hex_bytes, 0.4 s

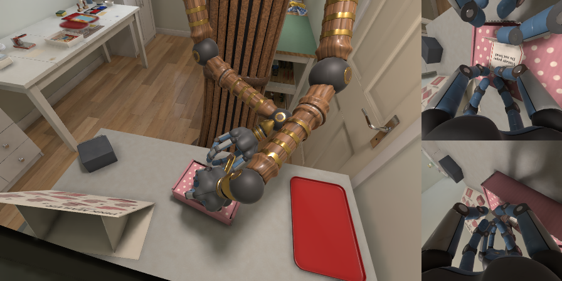R 32 625 446, -81 52 -26, 37 13 -92, 39, tips 0 -24 178, 25 0 179, -2 34 182, -23 0 179. L -21 655 339, -42 82 38, 86 22 47, 21, tips 0 21 180, 20 0 179, 0 -20 179, -16 2 178. Base. Camera 751, 3 75 66, 100 -3 0

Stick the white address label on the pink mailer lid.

7D964E6FD800800800D958008008008008008007D37A47E78008008007FF8057FC800800800DF88008008008008008008008008007CC7ED805800800800
